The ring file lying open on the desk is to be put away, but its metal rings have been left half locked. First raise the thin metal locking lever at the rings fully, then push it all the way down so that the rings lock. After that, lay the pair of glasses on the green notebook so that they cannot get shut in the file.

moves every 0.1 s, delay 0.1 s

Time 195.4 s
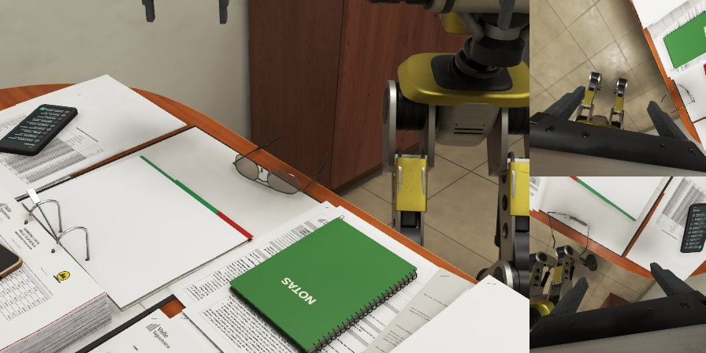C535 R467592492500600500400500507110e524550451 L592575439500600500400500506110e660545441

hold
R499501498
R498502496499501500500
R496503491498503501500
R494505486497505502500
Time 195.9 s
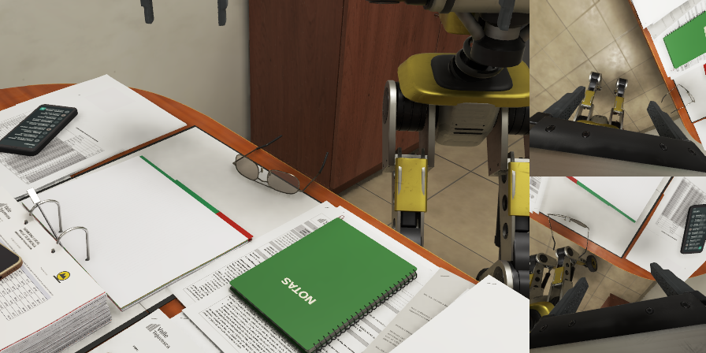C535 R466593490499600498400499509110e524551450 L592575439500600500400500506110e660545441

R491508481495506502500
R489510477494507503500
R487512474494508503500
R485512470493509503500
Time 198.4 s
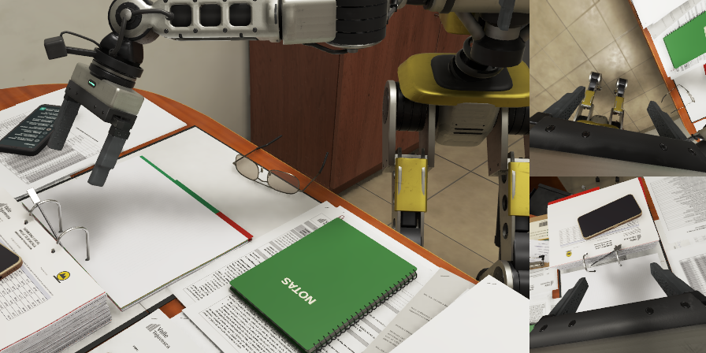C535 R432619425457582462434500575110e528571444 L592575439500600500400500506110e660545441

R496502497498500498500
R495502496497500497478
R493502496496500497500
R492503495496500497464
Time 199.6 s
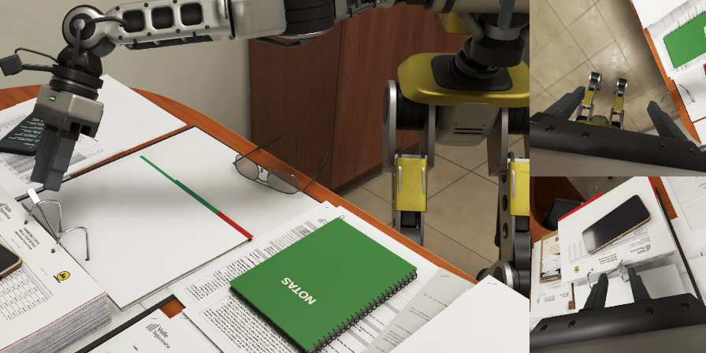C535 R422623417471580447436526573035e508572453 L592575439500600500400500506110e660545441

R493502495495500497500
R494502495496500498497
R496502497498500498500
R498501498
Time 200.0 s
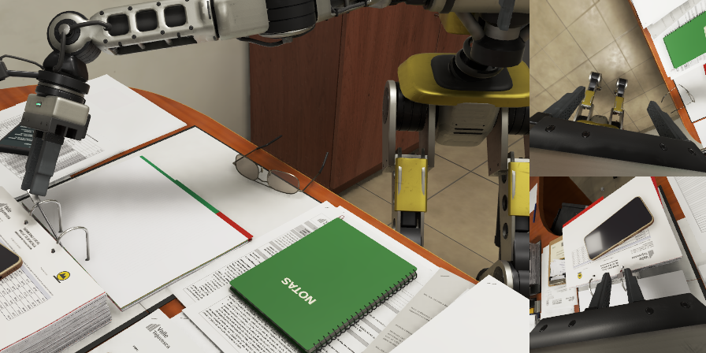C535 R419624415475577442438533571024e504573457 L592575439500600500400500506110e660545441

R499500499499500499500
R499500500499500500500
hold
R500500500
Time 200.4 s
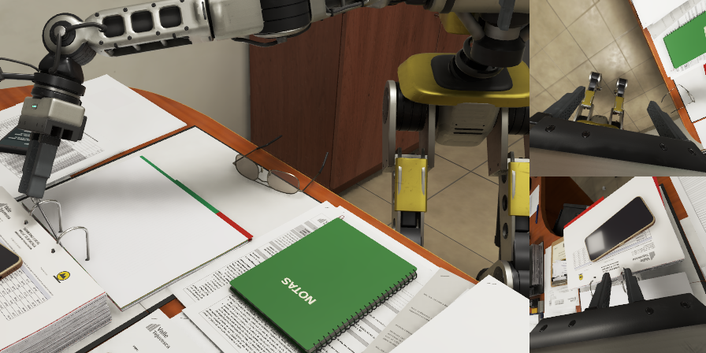C535 R419625415476577441438534570024e503573458 L592575439500600500400500506110e660545441

hold
R501499499
R501498498
R502497497501500501500
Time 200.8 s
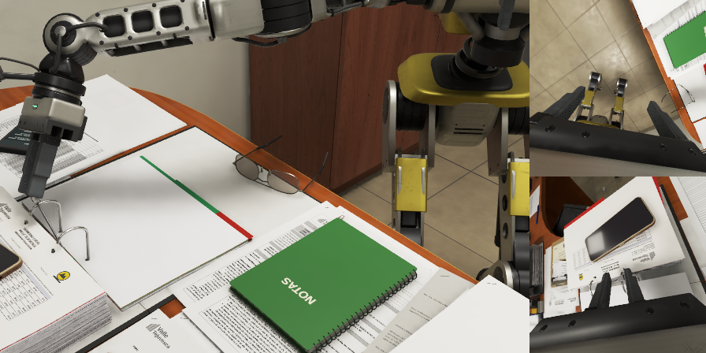C535 R419624414476577441438534570024e503573457 L592575439500600500400500506110e660545441

R502496497
R502496497501500501500
R502497497501500501500
R502497497501500501500
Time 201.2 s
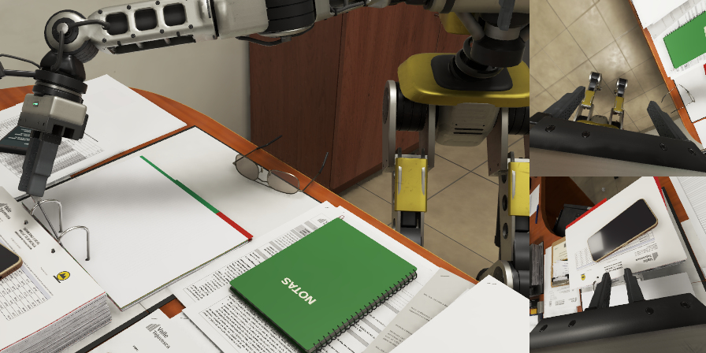C535 R420623413474577442437532571024e505572456 L592575439500600500400500506110e660545441

R502496498501500501500
R502496498501500501500
R502497498501500501500
R502497498501500501500
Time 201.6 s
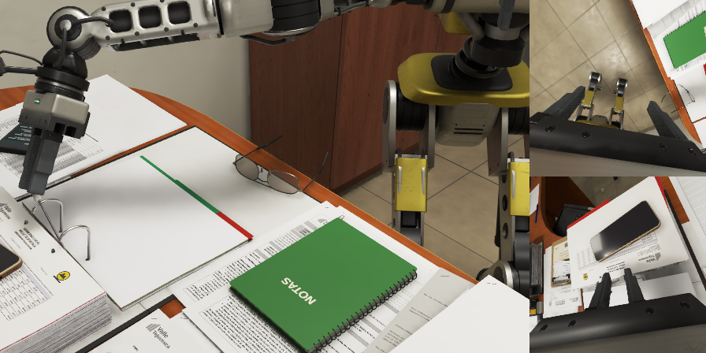C535 R421621412473578443437530571024e507571455 L592575439500600500400500506110e660545441

R502497498501500501500
R502497497501500501500
R502497497501500501500
R502497497501500501500
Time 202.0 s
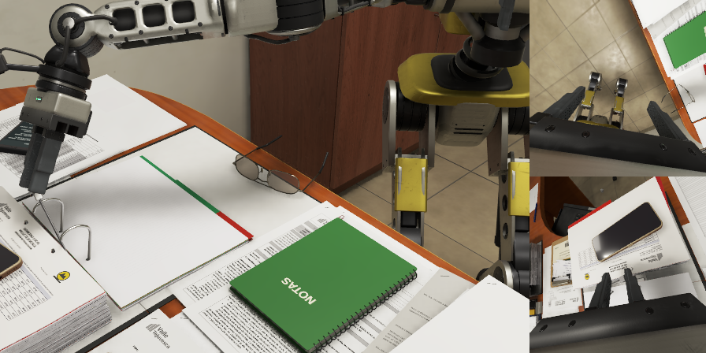C535 R422620411472578445436528572024e508571454 L592575439500600500400500506110e660545441

R502497497501500501500
R502497497501500501500
R502497497
R503497497502500500500
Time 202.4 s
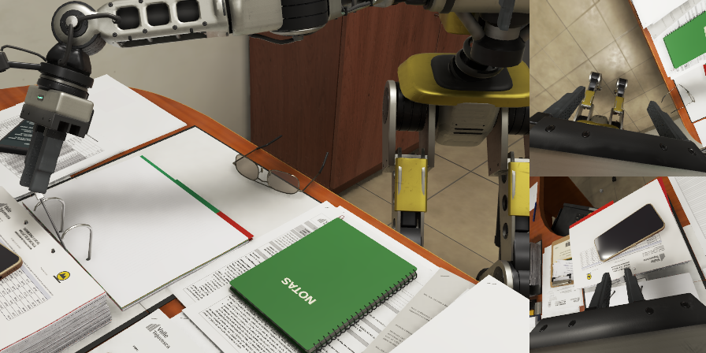C535 R423619410471579446436526572024e509570453 L592575439500600500400500506110e660545441

R503497498502500501500
R503497497
R502497497501500501500
R502498497
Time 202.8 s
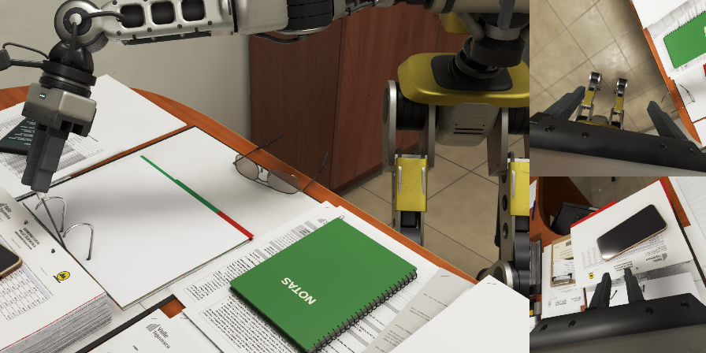C535 R424617409470580448436524573024e511570452 L592575439500600500400500506110e660545441

R502498497501500501500
R503498497501500501500
R503498498501500501500
R503498498501500501500
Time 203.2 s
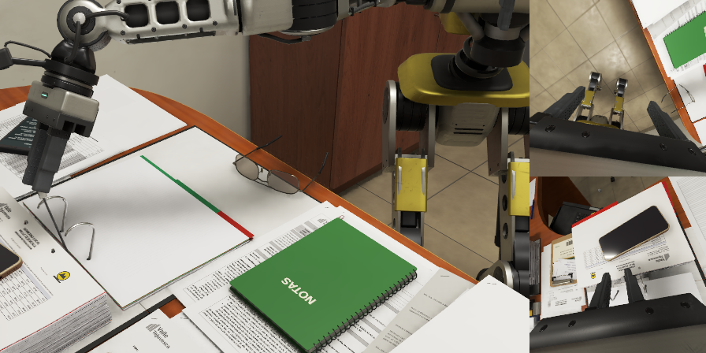C535 R425616407469580449435522573024e513570451 L592575439500600500400500506110e660545441

R503498497501500501500
hold
hold
R500500500
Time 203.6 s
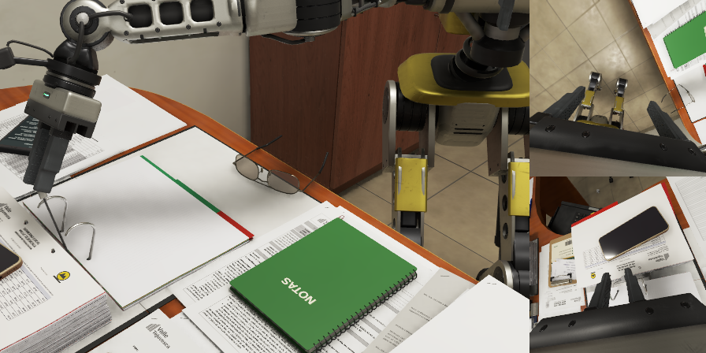C535 R425616407468580450436520574025e513570451 L592575439500600500400500506110e660545441

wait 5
R501500499
hold
R501499498
hold
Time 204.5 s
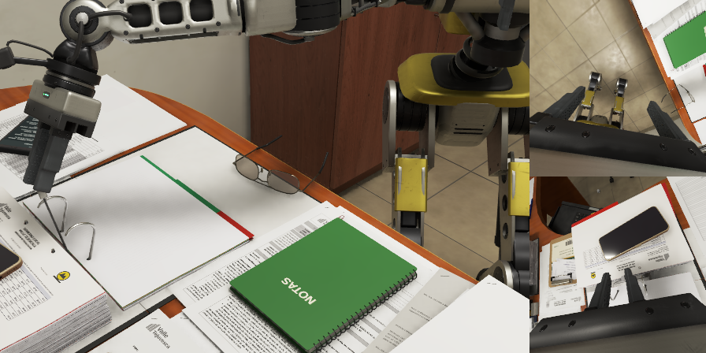C535 R425616407468580450435520574025e513570451 L592575439500600500400500506110e660545441

hold
R502499498
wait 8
R501499499499499499500
R500500501
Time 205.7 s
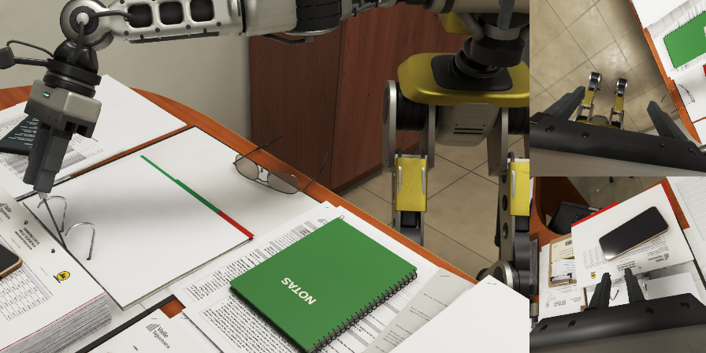C535 R425616407468580450435520573025e513569451 L592575439500600500400500506110e660545441

R498500502
R497501504
R497502505
R496502505
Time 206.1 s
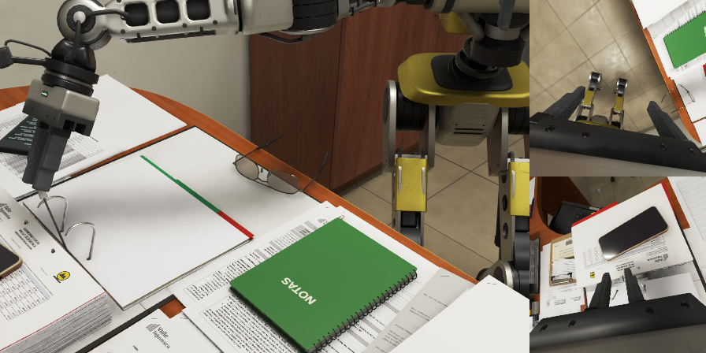C535 R424617409469580449435521573024e512569451 L592575439500600500400500506110e660545441

R496501505
R496502505
R497502505
R497502504
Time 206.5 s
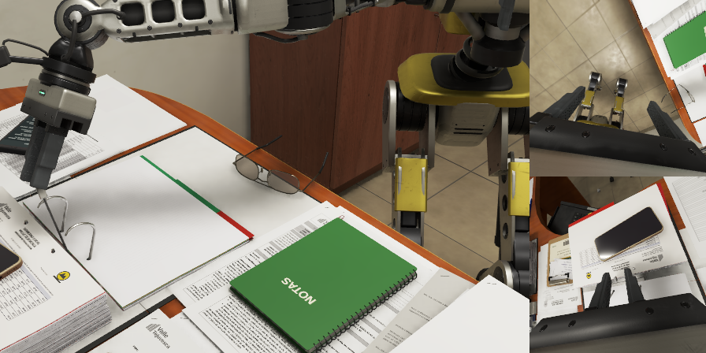C535 R423617411469580449435521573024e511570452 L592575439500600500400500506110e660545441

R497502504501500501500
R497502503
R497503504502500501500
R497503504502500501500
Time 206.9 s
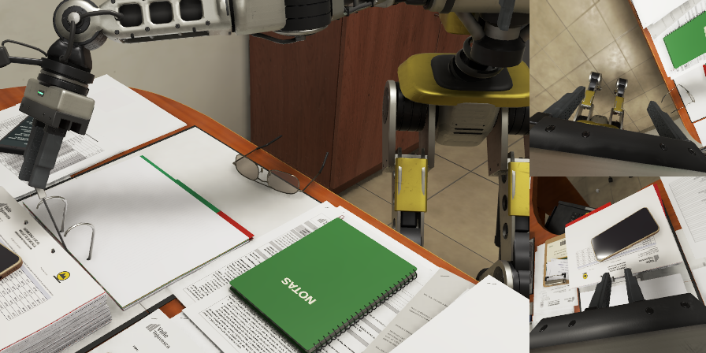C535 R421618412468581450435519573024e510570453 L592575439500600500400500506110e660545441

R497503504501500502500
R497503504501500502500
R498503503502500501500
R498503503502500501500
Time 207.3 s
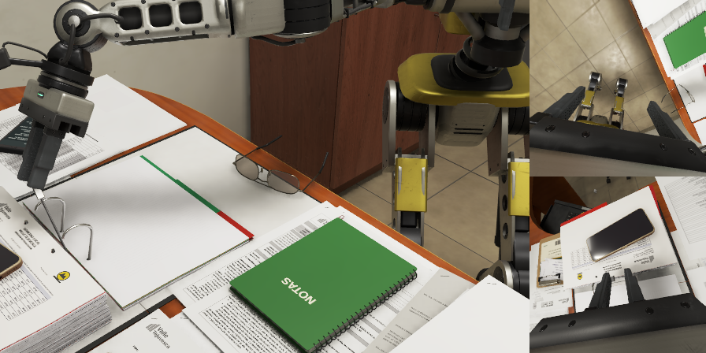C535 R420619414466581452434516574024e510571453 L592575439500600500400500506110e660545441

R498503503501500501500
R498503504501500501500
R497504504501500501500
R497504503502500501500
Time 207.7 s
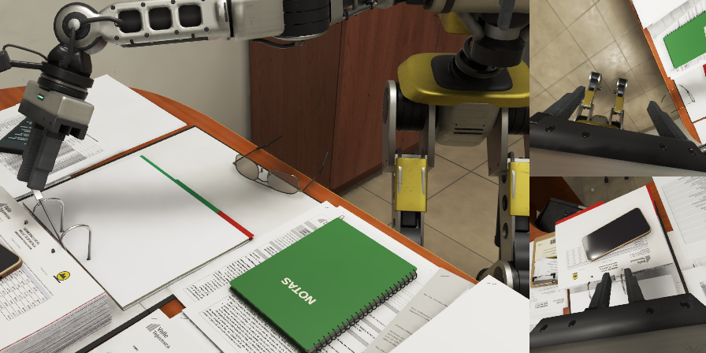C535 R419621415465581453434514574024e510572453 L592575439500600500400500506110e660545441

R498503503502500502500
R498503503
R498504503501500501500
R498505503502500501500
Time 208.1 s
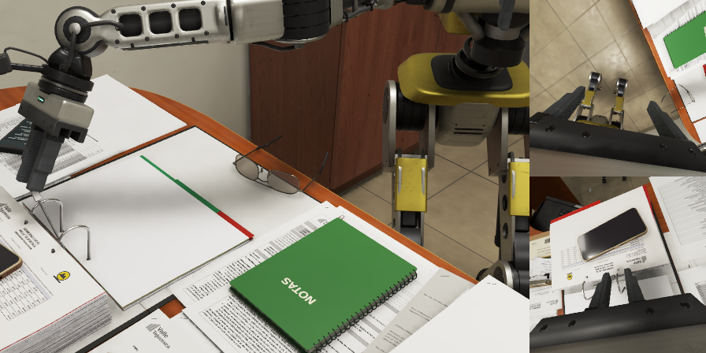C535 R418622417463581455434511574024e510573452 L592575439500600500400500506110e660545441

R498504503
R498503502501500501500
R498504503501500502500
R498504502501500502500
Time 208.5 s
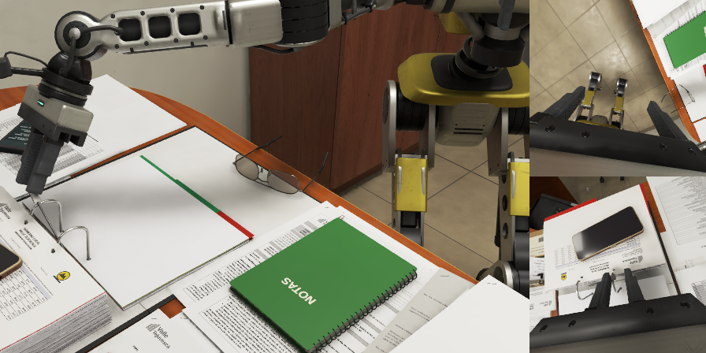C535 R417624418462582457433508574024e510574452 L592575439500600500400500506110e660545441

R498504502502500501500
R498504503502500501500
R498505503
R498505503501500501500
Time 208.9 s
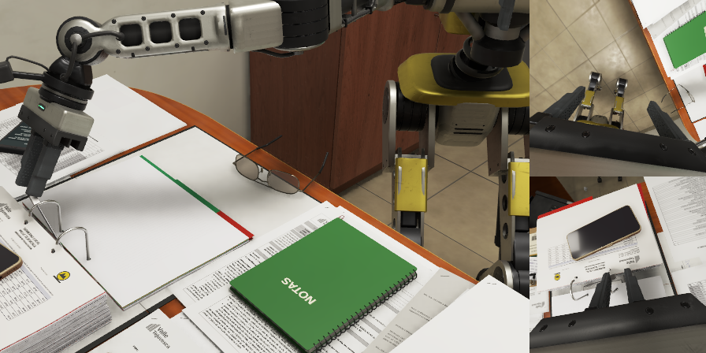C535 R417626419460582459433505574024e510576452 L592575439500600500400500506110e660545441

R498504503502500502500
R498504502
R499504502501500501500
R499505502501500501500
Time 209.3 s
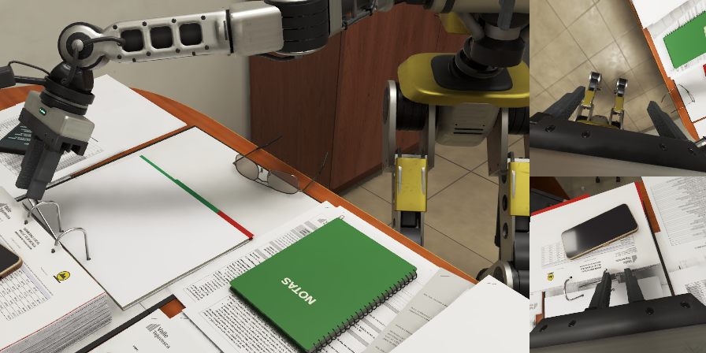C535 R416628420459582460433502574024e510577452 L592575439500600500400500506110e660545441

R499505502
R498505502
R498504502
hold
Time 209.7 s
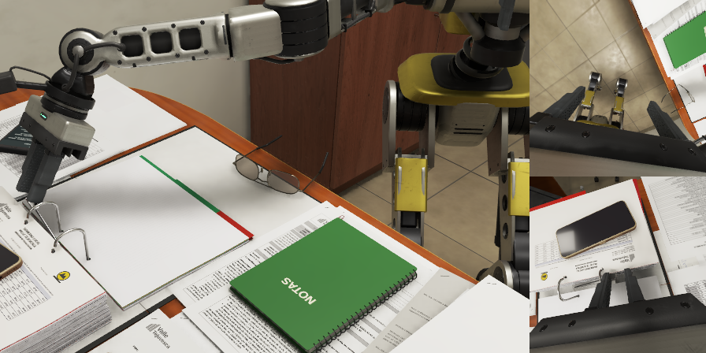C535 R415630421458582461433501574024e509578452 L592575439500600500400500506110e660545441

hold
R500500500
R500501500
R499503501
R498505501
R498505501
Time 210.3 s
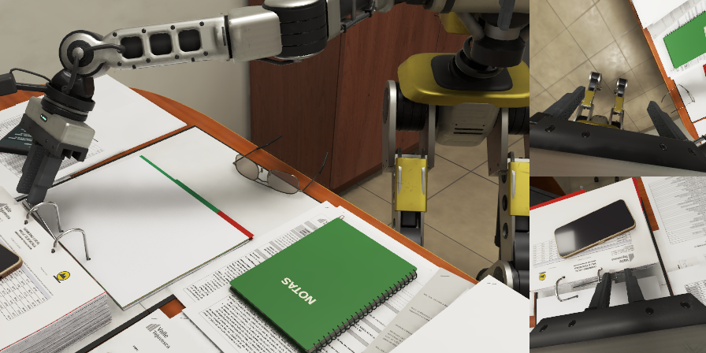C535 R415631421458582461433501574024e509579453 L592575439500600500400500506110e660545441

R499504501
R500504501
R499505501
R499505501
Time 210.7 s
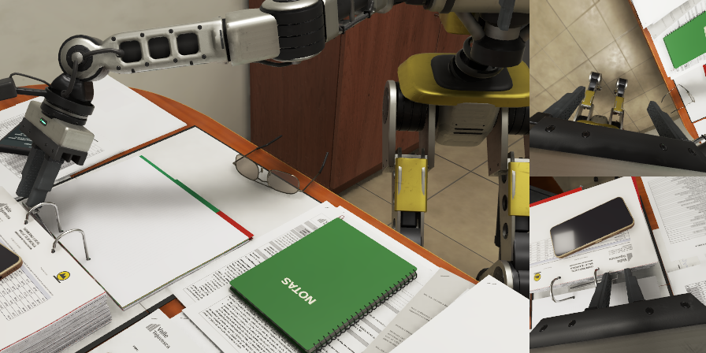C535 R414633422458582461433501574024e508580453 L592575439500600500400500506110e660545441

R499505501
R499504501
R499504501
R499504501
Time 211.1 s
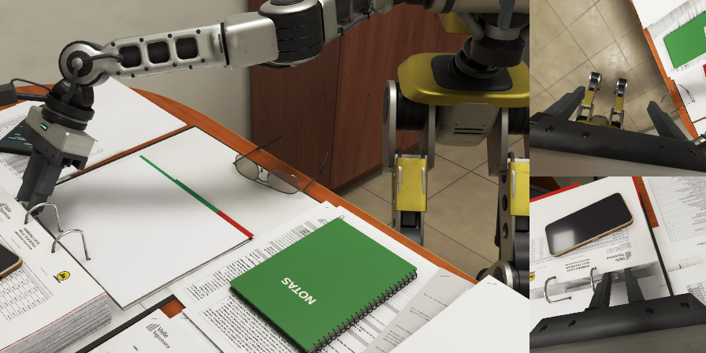C535 R414635422458582461433501574024e508581453 L592575439500600500400500506110e660545441

R500505501
R500505501
R499505500
R499505500
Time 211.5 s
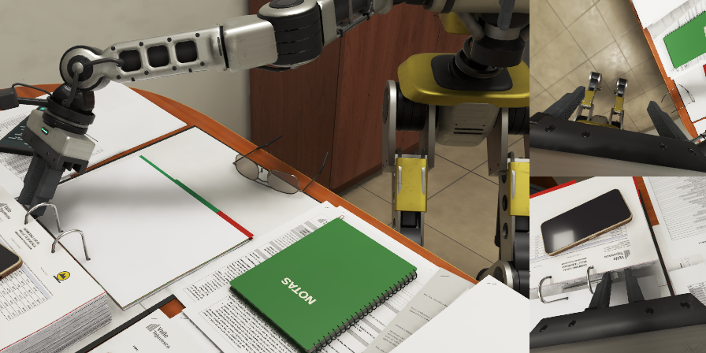C535 R414637423458582461433501574024e507582454 L592575439500600500400500506110e660545441

R500504501
R500503501
R500502500
R500502500
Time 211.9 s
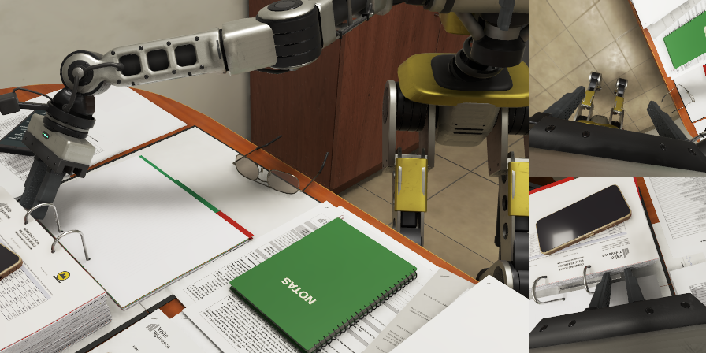C535 R414639423458582461433501574024e507583454 L592575439500600500400500506110e660545441

R500502500
R500503500
R500503500
R500503500
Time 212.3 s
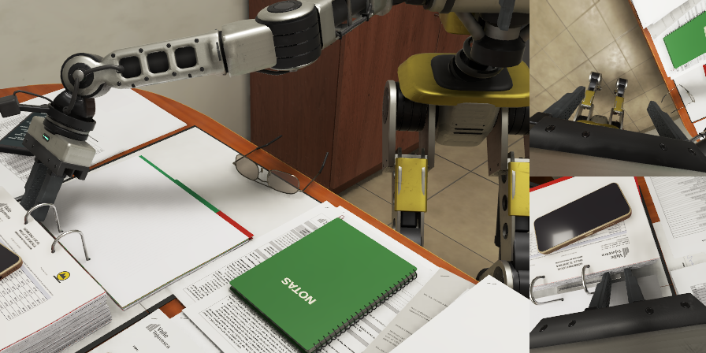C535 R414640423458582461433501574024e507583454 L592575439500600500400500506110e660545441

R500502500
R500502500
R500502500
R499502500
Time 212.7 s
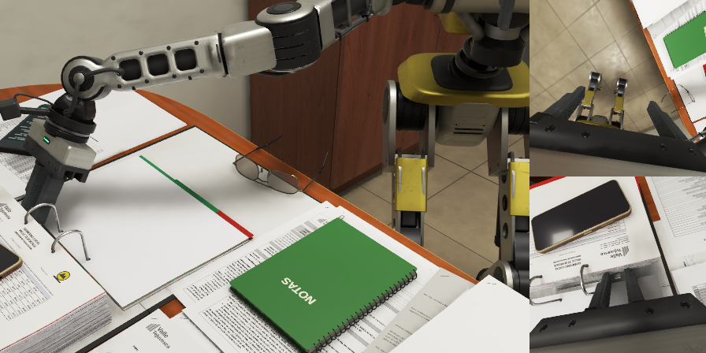C535 R414641423458582461433501574024e507584454 L592575439500600500400500506110e660545441

R499503500
R500503500
R500502500
R500502500
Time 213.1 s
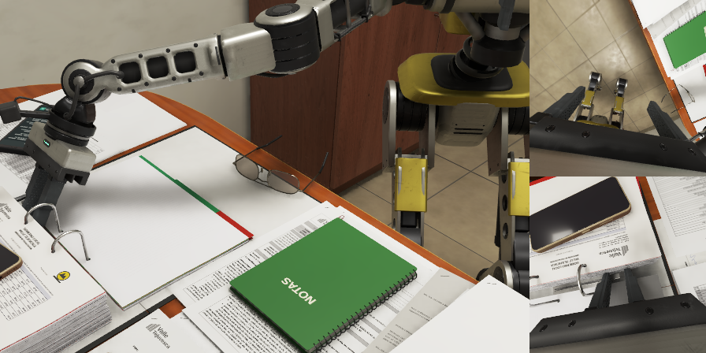C535 R413642423458582461433501574024e507584454 L592575439500600500400500506110e660545441

R500502500
R500502500
R500502500
R500502500
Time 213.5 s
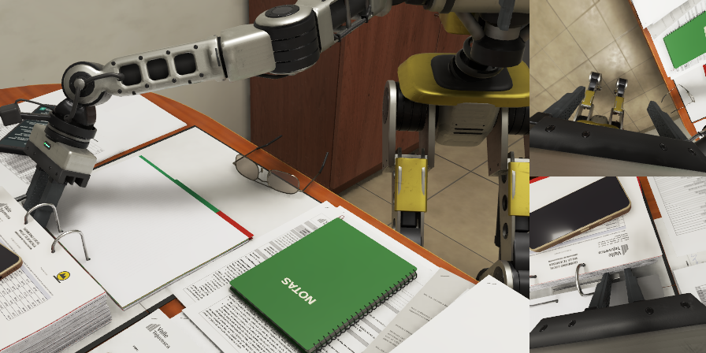C535 R413643423458582461433501574024e507585455 L592575439500600500400500506110e660545441

R500502500
hold
hold
hold
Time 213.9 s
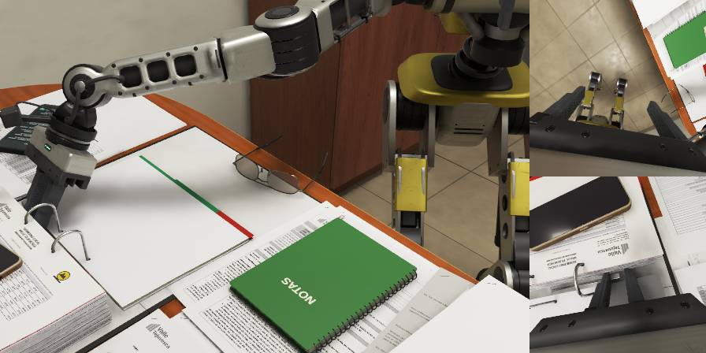C535 R413643423458582461433501574024e507585455 L592575439500600500400500506110e660545441

hold
R500501500
hold
R499501500
R499501500
R499502500
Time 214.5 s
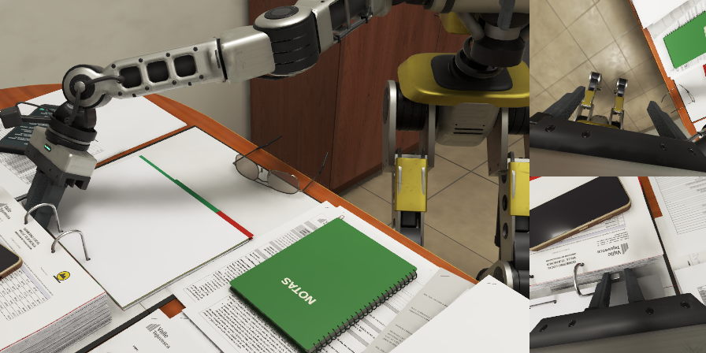C535 R413644423458582461433501574025e506585455 L592575439500600500400500506110e660545441

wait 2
R499503499
hold
R499504499
R500501500
hold
R499501499
hold
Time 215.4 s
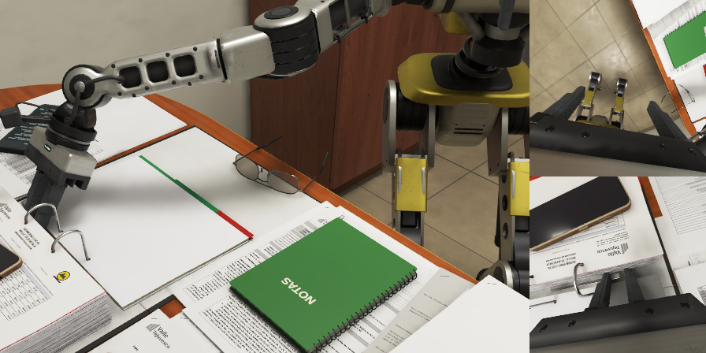C535 R413644423458582461433501574024e506585455 L592575439500600500400500506110e660545441

hold
hold
R500497500
R501492501
R503486502
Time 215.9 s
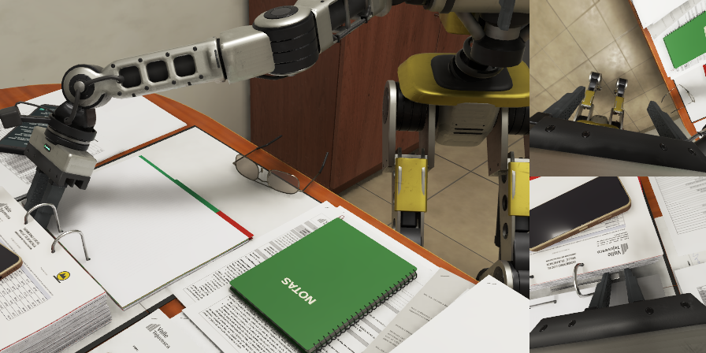C535 R413643423458582461433501574024e507584454 L592575439500600500400500506110e660545441

R506481504
R510477508
R512475511
R509484507
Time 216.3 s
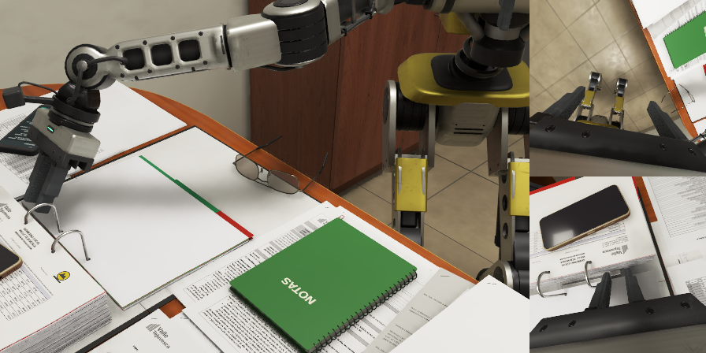C535 R417634426458582461433501574024e512578451 L592575439500600500400500506110e660545441

R503495502
hold
hold
R506496504503494500500
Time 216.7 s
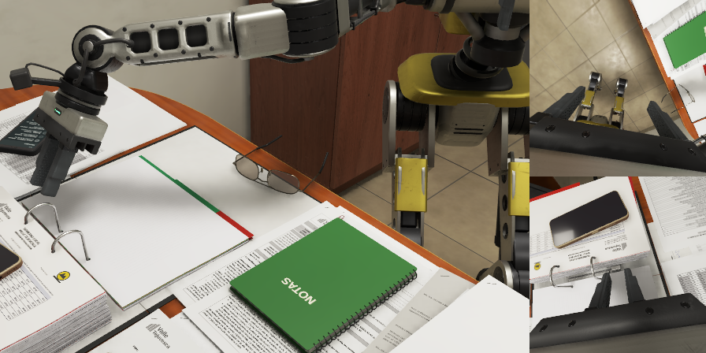C535 R418631427458582461433501574024e513577450 L592575439500600500400500506110e660545441

R512492508506488501503
R517489509506485501500
R520490509506484500500
R522491509506484500500
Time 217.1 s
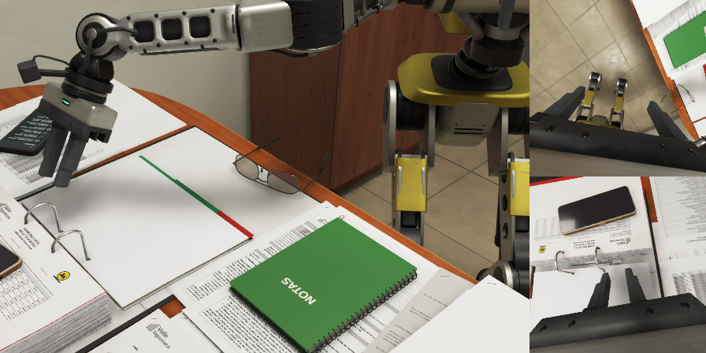C535 R424628430464584460421495561027e516573449 L592575439500600500400500506110e660545441

R525491509507484500500
R528492509507484500500
R529492509507484500503
R531493509507483500500
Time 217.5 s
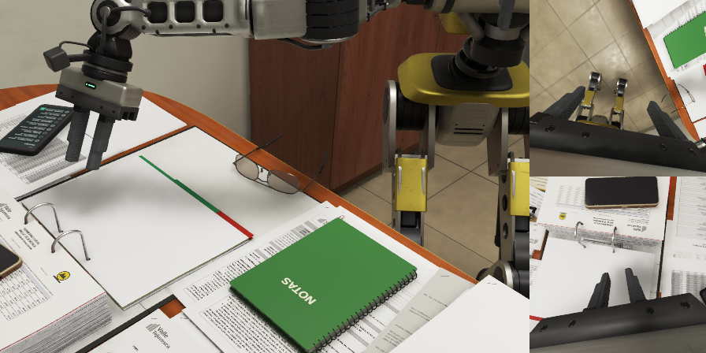C535 R435624434473588461409490539029e522570446 L592575439500600500400500506110e660545441

R532494509507483500500
R534496509507483500500
R535497508507483500500e522501493
R536497508507483500500
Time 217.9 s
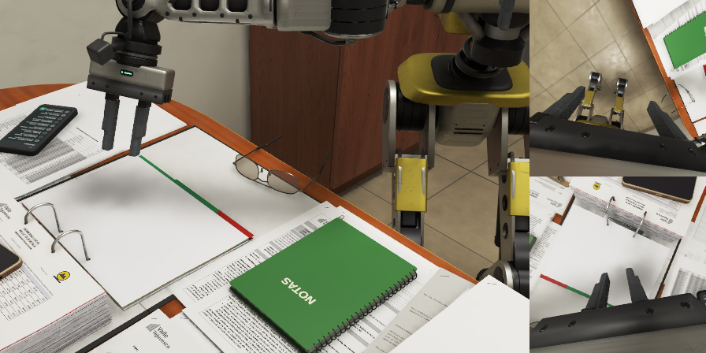C535 R450621438482592465402486513030e531568443 L592575439500600500400500506110e660545441

R536499508507483500504
R535500509507484500500
R534501509507484500505
R534501508507483500500
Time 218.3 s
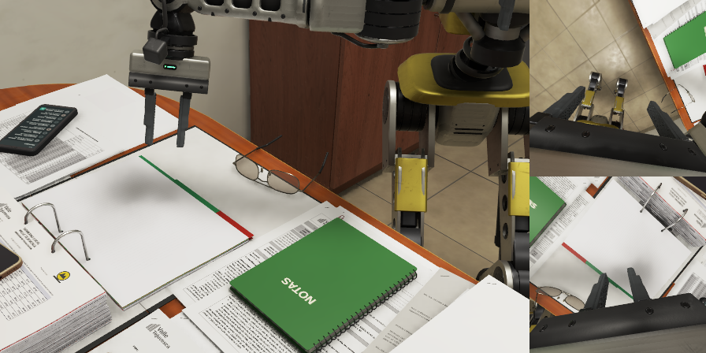C535 R465621442490595471402485487035e543569441 L592575439500600500400500506110e660545441

R533502508507484500500
R530503508507485500500
R528504508507485500500
R526505507506485500500
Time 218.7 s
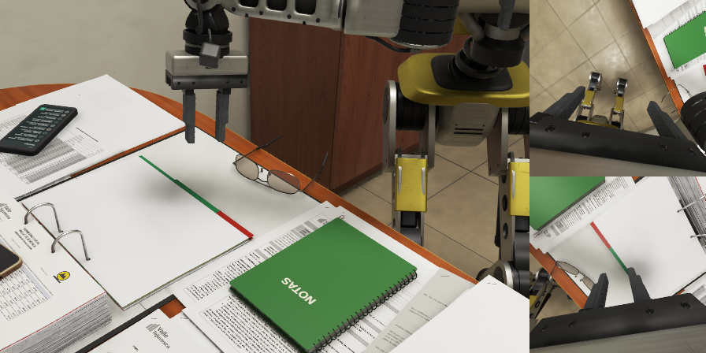C535 R479621445495598479408487462035e553570440 L592575439500600500400500506110e660545441

R522505506506486500503
R513504504504492500500e513490502
Re504470505
Re500462507
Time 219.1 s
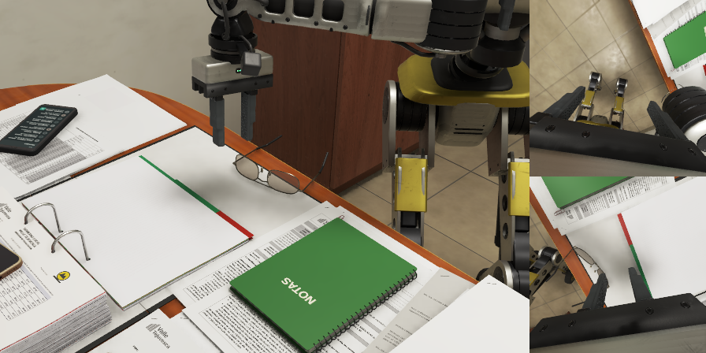C535 R487623448498599485416490447038e559565441 L592575439500600500400500506110e660545441

R500499500500500500500e497463509
Re496463511
Re494463513
Re492465515
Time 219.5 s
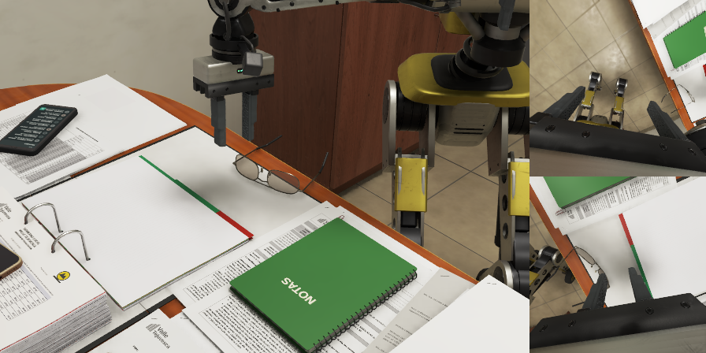C535 R487623448498599485416490447038e557549446 L592575439500600500400500506110e660545441

Re490468516
Re489469518
R501500500500499500500e488470519
R508502503502494500500e495479515
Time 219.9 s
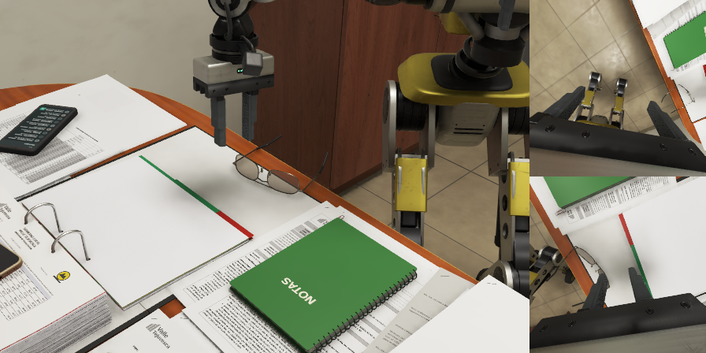C535 R487623448498599485416490447038e552535454 L592575439500600500400500506110e660545441

R514505506505490500503e505490507
R516506506505488501500
R515507506505488501500
R513507506505488500500
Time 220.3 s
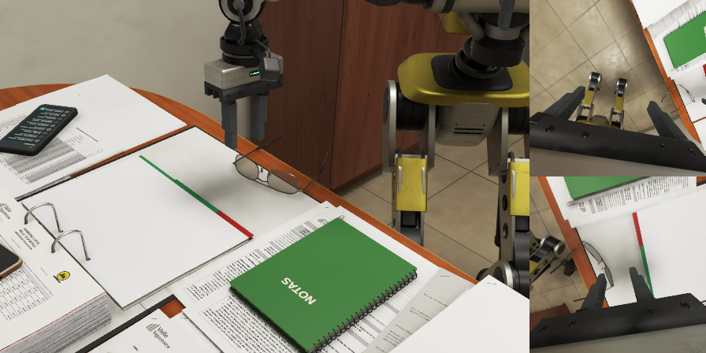C535 R493625450499600491425493434041e556533455 L592575439500600500400500506110e660545441

R511507505505489500500
R508507505504491500500
R506507505503492500503
R505506504503492500500
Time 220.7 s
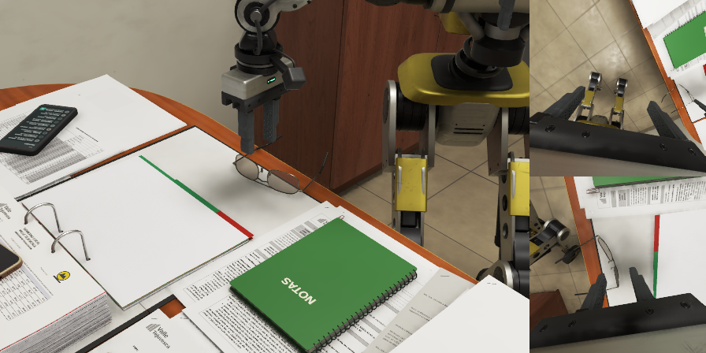C535 R497628452500600497436498423042e558534455 L592575439500600500400500506110e660545441

R504505503503493500500
hold
R500501501
R500500500500500500500
